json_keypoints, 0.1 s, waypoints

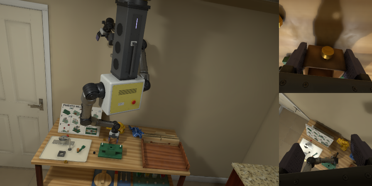R 450 -10 997, 58 5 -81, 14 -99 4, 94. L 154 -72 46, -13 11 -99, -64 -77 0, 71. Base. Camera -1155 710 1315, 72 -55 -42, -54 -82 16
{"right": {"points": [380.7, -15.0, 1094.8, 442.5, 46.9, 994.7, 458.0, -65.9, 999.5]}, "left": {"points": [169.3, -85.1, 164.4, 124.9, -106.8, 46.1, 182.9, -37.2, 46.2]}, "base": [0.0, 0.0, 0.000]}

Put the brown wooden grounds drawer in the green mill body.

{"right": {"points": [381.7, -15.0, 1095.5, 442.7, 46.7, 994.9, 458.3, -66.2, 999.8]}, "left": {"points": [165.4, -82.0, 164.4, 123.9, -100.4, 46.2, 175.1, -37.9, 46.2]}, "base": [0.0, 0.1, 0.000]}
